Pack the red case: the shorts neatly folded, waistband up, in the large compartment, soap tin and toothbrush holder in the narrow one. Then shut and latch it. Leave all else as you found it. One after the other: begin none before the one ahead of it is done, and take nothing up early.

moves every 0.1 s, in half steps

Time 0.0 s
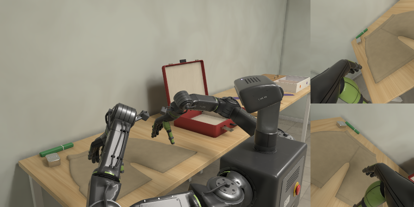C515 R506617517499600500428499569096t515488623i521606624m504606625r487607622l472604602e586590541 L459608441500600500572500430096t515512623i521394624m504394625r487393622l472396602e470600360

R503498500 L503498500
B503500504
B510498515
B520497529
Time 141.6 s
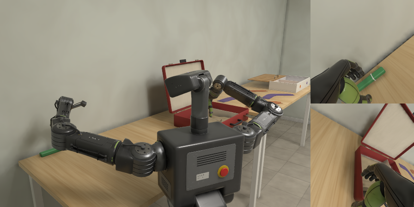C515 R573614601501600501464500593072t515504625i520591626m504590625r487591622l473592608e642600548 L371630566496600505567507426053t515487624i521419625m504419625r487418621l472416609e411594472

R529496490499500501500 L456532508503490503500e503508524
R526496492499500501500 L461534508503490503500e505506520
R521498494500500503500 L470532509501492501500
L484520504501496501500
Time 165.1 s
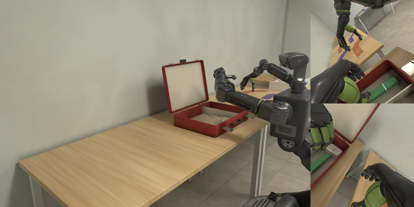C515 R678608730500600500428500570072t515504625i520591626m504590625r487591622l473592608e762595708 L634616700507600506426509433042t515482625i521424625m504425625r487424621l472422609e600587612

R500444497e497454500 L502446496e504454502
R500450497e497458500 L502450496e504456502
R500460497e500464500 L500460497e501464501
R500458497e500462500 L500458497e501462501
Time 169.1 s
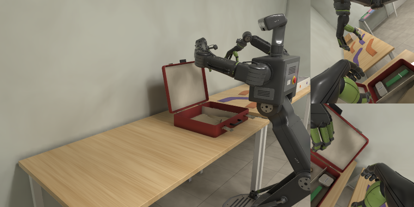C515 R644558736500600500428500569072t515504625i520591626m504590625r487591622l473592608e729546715 L600566706506600506427509432042t515482625i521424625m504425625r487424621l472422609e567538617

hold
hold
hold
hold
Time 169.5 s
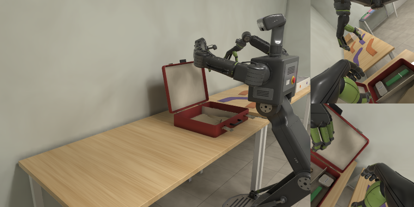C515 R644558736500600500428500569072t515504625i520591626m504590625r487591622l473592608e729546715 L600566705506600506427509432042t515482625i521424625m504425625r487424621l472422609e567538617

R486484491t500504500i501497500m500495500r500495500l500496501 L487498477504490499500
R471472486501500501500t500511500i501490500m500489500r500489500l500490501 L472500458510482499500
R463468480i500490500m500494500l500494501 L465500448511478498500
R461466479503500500500t500504500i500497500m500495500r500495500l500496500 L470498444511478498500
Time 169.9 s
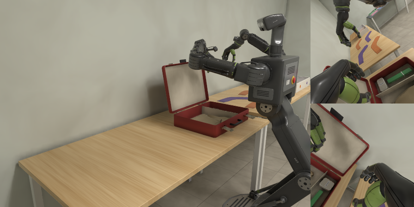C515 R638553733499600501428499569054t515513625i521582626m504582625r487581622l473584610e723544717 L595566697506599513437514424042t515482625i521424625m504425625r487424621l472422609e558539606

R461466482t500498500i500501500m500499500r500498500l500498500 L471498442510478499500e459496426
R461468484503500503500t500503500i500498500m500497500 L470498444510478499500e463494422
R458470484t500502500 L467500444510480499500e468500421
R454470483t500504500i500498500 L464500441510480499500e473500421
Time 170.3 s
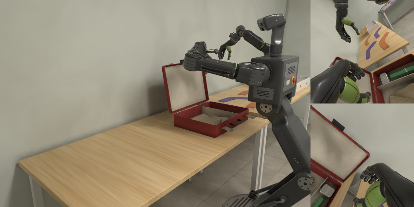C515 R628547730498600502428497569051t515514625i521580626m504579625r487580622l473582610e713540718 L587566686504597522450521416042t515482625i521424625m504425625r487424621l472422609e549538588

R447472481501500501500t500499500 L461502438509478497500
R444470481503500503500t500500499i500499500 L461500435511478498500
R444472481503500503500t500499500 L461500435511480498500
R443474482 L461500435510480499500
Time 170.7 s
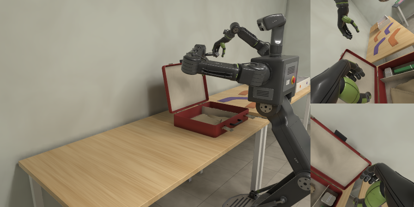C515 R616541727497600503428495569050t515514624i521580626m504579625r487580622l473582610e701535719 L579567672501595531465530411042t515482625i521424625m504425625r487424621l472422609e545540568

R441478484503500503500 L460502433510478499500
R440480485t500501500 L459502435509478497500
R440480485e444476487 L459502435509478497500e509512413
R438480486503500503500 L459502435510478499500e515512410
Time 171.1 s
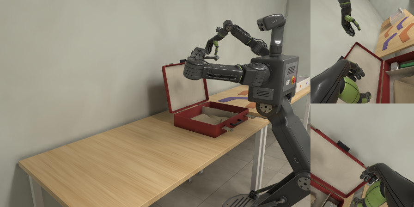C515 R604537724496600504428494569050t515514624i521579626m504579625r487580622l473582610e688530717 L570567660497593537479536409042t515482625i521424625m504425625r487424621l472422609e545543548

R438482489 L460502433510480499500
R438486489503500503500 L459502435510480499500
R437490491 L457504436510478499500
R438490492503500503500 L461504438510478499500
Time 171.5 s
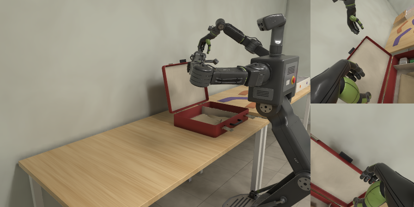C515 R587534722494600505428492569050t515514624i521579626m504579625r487580622l473582610e675527712 L559568644490589545496544411042t515482625i521424625m504425625r487424621l472422609e551548529

R438492495503500503500 L461502438510478499500
R439494496503500503500 L460502439510480499500
R441494498503500503500 L461502441510480499500
R442496499 L463504442510478499500
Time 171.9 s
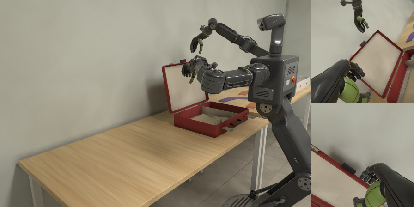C515 R573533721493600507428491569050t515514624i521579626m504579625r487580622l473582610e663525706 L549569630484585550511552415042t515482625i521424625m504425625r487424621l472422609e561552513

R443500501503502503500 L462504445510478499500
R445502502 L465504448510478499500
R447504505503500503500 L466504449510478499500
R452506507 L466502449510480499500e547512465
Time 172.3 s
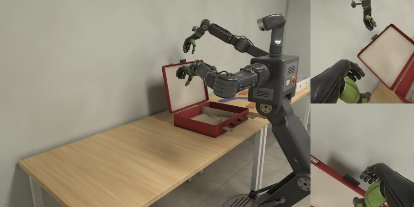C515 R560534722493599508428489569050t515514624i521579626m504579625r487580622l473582610e651524698 L541570618476581553525558422042t515482625i521424625m504425625r487424621l472422609e572555502

R456508511501500504500 L469502452510480499500e545516466
R457510513504500504500 L469502455511478498500
R461512517 L472502458511478498500
R470514517503500503500 L476504462510480499500
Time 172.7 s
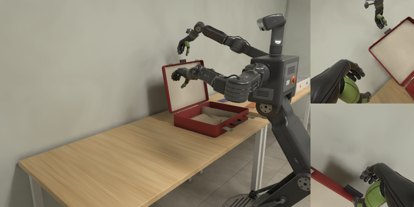C515 R550537725491599509428487569050t515514624i521579626m504579625r487580622l473582610e641524687 L533571608468577555538564433042t515482625i521424625m504425625r487424621l472422609e581558495

R485506511 L488500478506488500500
R498500504 L499498493
hold
hold
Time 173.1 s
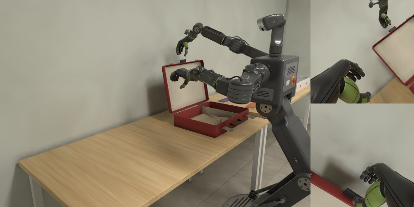C515 R548538726490599510429486569050t515514624i521579626m504579625r487580622l473582610e638524683 L532572606466576555540565435042t515482625i521424625m504425625r487424621l472422609e584559493

hold
hold
hold
R507500499 L504498502
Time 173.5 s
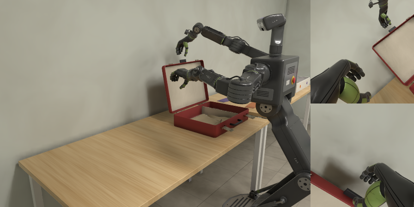C515 R548538726490599510428486568050t515514624i521579626m504579625r487580622l473582610e638524683 L532572606467576555540565435042t515482625i521424625m504425625r487424621l472422609e584558493

hold
R507498502
hold
hold
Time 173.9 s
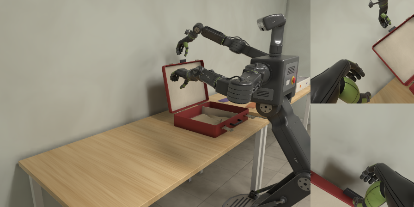C515 R549538726490599510429486569050t515514624i521579626m504579625r487580622l473582610e638524684 L532572606467576555540565435042t515482625i521424625m504425625r487424621l472422609e584559493

R504504499t500505500i500495500m500495500r500490500l500490500e503496500
R506508500e504498507
R508510503499500499500t500505500i500494500m500495500r500495500l500496500e504504507
R507514502t500504500i500494500m500495500r500497500l500498500
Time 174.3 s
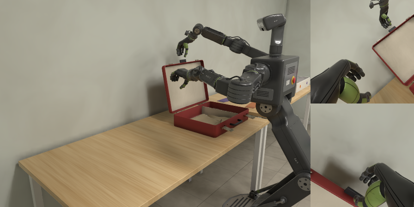C515 R549540726491599510428487568039t515519624i521573626m504574625r487572622l473574610e639524685 L532572606467576555540565435042t515482625i521424625m504425625r487424621l472422609e584559493

R507516502t500504500m500495500
R507514499497500500500t500504500
R507512499t500503499i500497499m500499499
R507514499t501508499i500495499m500498500
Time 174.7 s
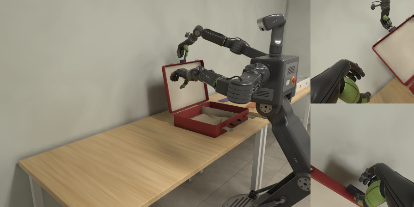C515 R549544726491599508428488569030t515524624i521569625m504570625r487570622l472572610e641526689 L532572606467576555540565435042t515482625i521424625m504425625r487424621l472422609e584558493

R507516499t500501500i500500499m499500500
R507514499499500499500i500502500
R506512500
R504512499
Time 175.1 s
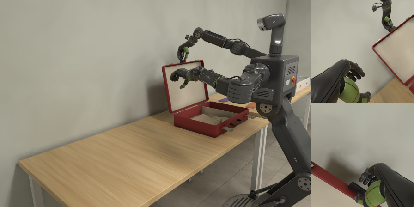C515 R550547726492599508428489569029t515525624i521569625m504569625r487570622l472572610e643528692 L532572606467576555540565435042t515482625i521424625m504425625r487424621l472422609e584558493

R506512497
R506510497499500499500
hold
hold
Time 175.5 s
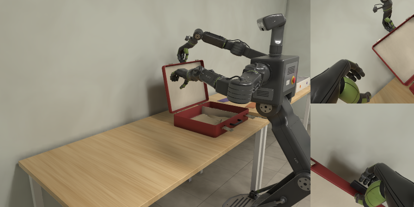C515 R550549726492599507428490569030t515525624i521569625m504570625r487570622l472572610e643529693 L532572606467576555540565435042t515482625i521424625m504425625r487424621l472422609e584558493

hold
R506498500
Rt500505500i500496500m500495500r500495500l500495500
hold
Ri500496500m501495500r500495500l500495500
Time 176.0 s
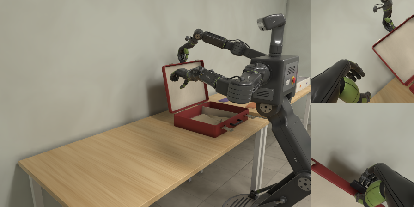C515 R550549726492599507428490569025t515526625i521567625m504566625r487566622l472568610e643529693 L532572606467576555540565435042t515482625i521424625m504425625r487424621l472422609e584558493

Rt500499500i500496500m500495500r500495500l500494500
Ri500496500m500495500r500495500l500494500
Ri500496500m500495500r500495500l500494500
Ri500496500m500495500r500494500l500494499
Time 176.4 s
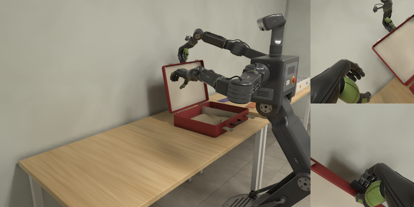C515 R550549726492599507428490569020t515526625i521562625m504560625r487561622l472561610e643529693 L532572606467576555540565435042t515482625i521424625m504425625r487424621l472422609e584558493

Ri500496500m500495500r500499500l500494499
R504498499i500496500m500500499l500494500
Ri500496500m500501499l500495500
Ri500495500
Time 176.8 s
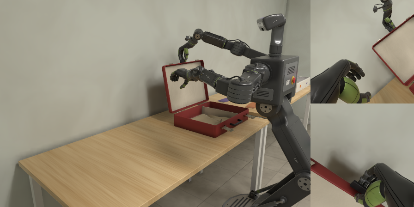C515 R550549726493599507428490569019t515525625i521558625m504559625r487560622l472555609e643529693 L532572606467576555540565435042t515482625i521424625m504425625r487424621l472422609e584558493

Rt500507499i500499499m500497500r500498499l501500500
Rt501512497i500497498m500496499
Rt501515497i500495498m500495499
Ri499494498l500501500
Rr501498499
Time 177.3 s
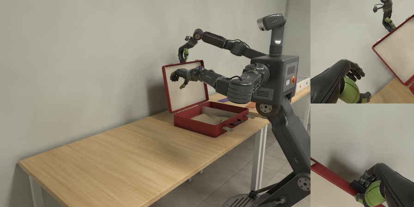C515 R550549726493599507428490569017t515526625i521558625m503559626r487560622l473554609e643529693 L532572606467576555540565435042t515482625i521424625m504425625r487424621l472422609e584558493

Rm501495498
Ri500494498
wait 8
R504498502
hold
hold
R507496496501500501500
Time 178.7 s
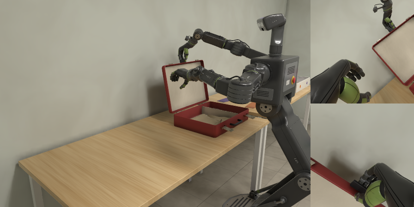C515 R550549726493599507428490569017t515526625i521558625m504559626r488560622l473555609e643529693 L532572606467576555540565435042t515482625i521424625m504425625r487424621l472422609e584558493

R510496493
R515494489503500503500
R519492485504500504500
R525490480504500504500
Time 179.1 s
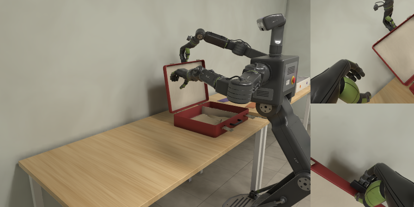C515 R553548723491599509429487569017t515526625i521558625m504558626r488560622l473555609e647529697 L532572606467576555540565435042t515482625i521424625m504425625r487424621l472422609e584558493

R529490476504500504500r500499500
R535490470505500506500
R539492466505500506500t500507498i500495499m500496499r500499500l500498500
R544492462505500506500t500506498e543492526
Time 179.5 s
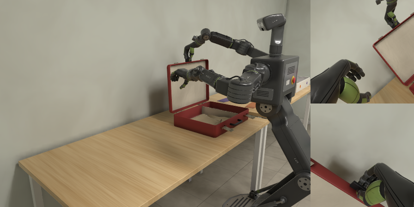C515 R560547717486598514429481568004t515535623i521555625m504555625r488559621l472554609e656529704 L532572606467576555540565435042t515482625i521424625m504425625r487424621l472422609e584558493

R545494461507500507500e543492523
R545496461507500507500t501507498i499495498m500496499l500498500e537496520
R545498461505500506500e535498517
R545500461505500506500
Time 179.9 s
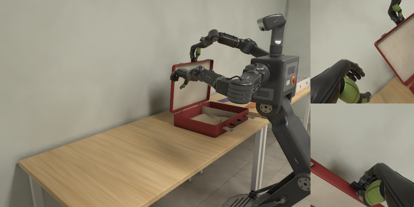C515 R569546708480596519431473567004t516535623i520554624m504554625r488558621l472552609e665528708 L532572606467576555540565435042t515482625i521424625m504425625r487424621l472422609e584559493

R545502461505500506500t501508498i500495499
R541504465505500506500
R535504470504500504500
R520502484503500503500t500509498i500495498m500496499l500499500
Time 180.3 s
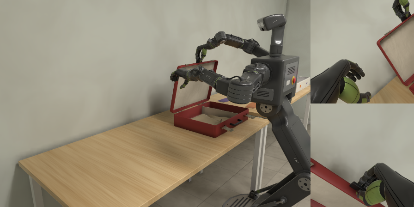C515 R577547701476594523432467565004t516535624i521554625m504554625r488558621l472551609e670528711 L532572606467576555540565435042t515482625i521424625m504425625r487424621l472422609e584559493

R507500496
hold
hold
R512502492501498501500
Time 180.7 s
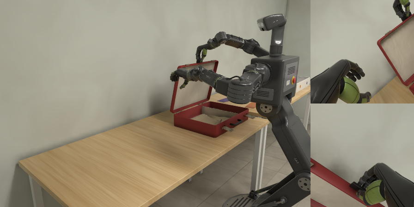C515 R577547700476594524432466565004t515535624i521553625m504554625r488558621l472550609e671528711 L532572606467576555540565435042t515482625i521424625m504425625r487424621l472422609e583559493

R522504482503498503500
R532506473504500504500
R538510467505500506500e514494503
R542512463507500507500e517494503
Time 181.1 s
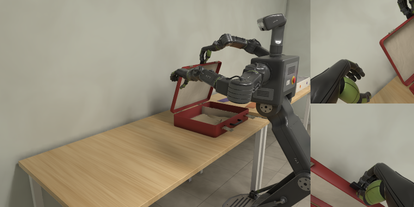C515 R583549694472592527433461564004t515535624i521553625m504554625r488558621l472550609e674527712 L532572606467576555540565435042t515482625i521424625m504425625r487424621l472422609e584558493

R542514463507500507500e511498503
R541514465505500506500e507500502
R538516467505500506500e503500500
R537516469505500506500t501510496m501496498
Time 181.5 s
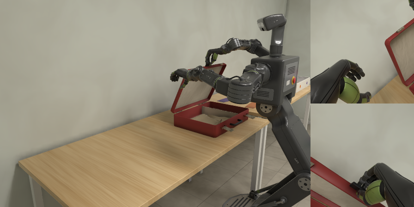C515 R591552687467589532436454561004t515534624i521553625m504553625r488558621l472550609e676527713 L532572606467576555540565435042t515482625i521424625m504425625r487424621l472422609e583559493

R532514473504500504500
R525510480504500504500
R519508485503500503500
R513502491
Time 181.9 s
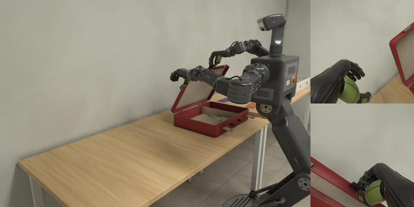C515 R596555683464587534437451560004t516534624i521553625m505553625r488558621l472550609e675528713 L532572606467576555540565435042t515482625i521424625m504425625r487424621l472422609e583559494

hold
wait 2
R503496500
R500496500
R499496501 B498500500
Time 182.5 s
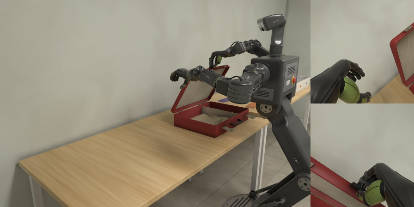C515 R596555683465587534437451560004t516534624i521553625m505553625r488558621l472550609e675528713 L532572606467576555540565435042t515482625i521424625m504425625r487424621l472422609e583559493

R497496503 B497499500
R497498503 B496499500
R496498504 B495499500
R494498505 B494499500
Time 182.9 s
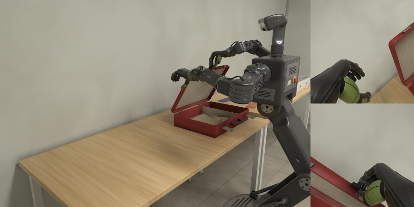C515 R596555683465587534437451560004t515534624i521553625m505553625r488558621l472550609e676528712 L533572606467576555540565435042t515482625i521424625m504425625r487424621l472422609e585559493

R493498507 B493499500
R491496508 B492499500
R488496508 B492499500
R487498509 B491498500
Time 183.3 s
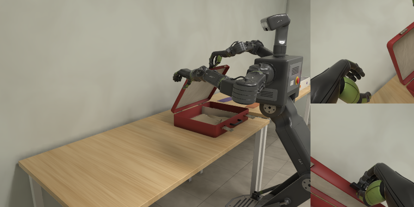C515 R596555682465587534437451560004t515534624i521553624m505553625r488558621l472550609e678529710 L536572604467576555540565435042t515482625i521424625m504425625r487424621l472422609e588559491

R485498511e499496499 B490498500
R485498511 B489498500
R485496511 B489498500
R481498512 B488498500
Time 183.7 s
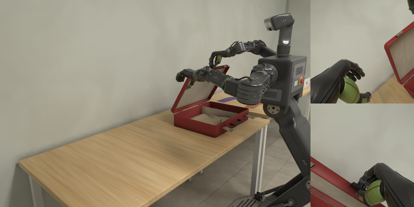C515 R596555682465587534437451560004t515534624i521553624m505553625r488558621l472550609e682529707 L540572601467576555540565435042t515482625i521424625m504425625r487424621l472422609e592559488

R480498513 B487498500
R480498513 B486498500
R480498513 B486497500
R478498515 B486497500
